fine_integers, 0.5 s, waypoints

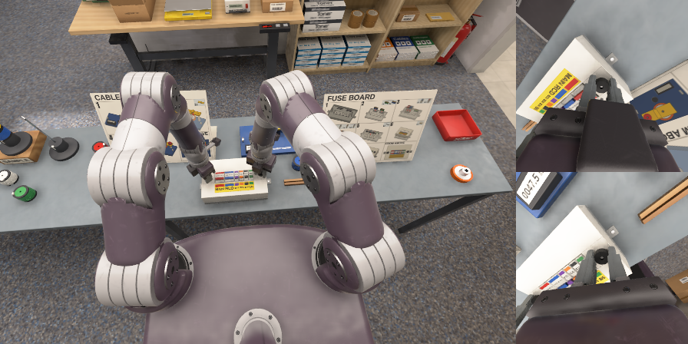R 429 -50 90, 1 0 -100, -47 -88 0, 25. L 427 159 90, 0 0 -100, 80 61 0, 23. Base. Camera 7 -4 909, 46 -4 -89, -8 -100 0
42859,-4992,9018,-30471,7575,-124,2458,42704,15934,8977,-13926,-28097,-30,2340,0,0,0

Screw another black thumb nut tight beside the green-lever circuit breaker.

42868,-4840,8938,-22534,21807,-56,1472,42648,15835,8973,-26173,-17389,32,1547,-9,4,-1
